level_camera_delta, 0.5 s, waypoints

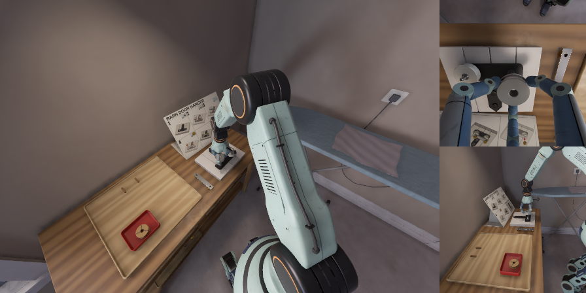R 1 679 510, 0 100 0, -94 0 -34, 50, tips 0 -31 146, 29 17 146, -29 17 146. Base. Camera 790, 0 75 66, 100 0 0

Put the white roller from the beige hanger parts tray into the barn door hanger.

R503515502500500500485t500512496i484491494m516493495 B500500500
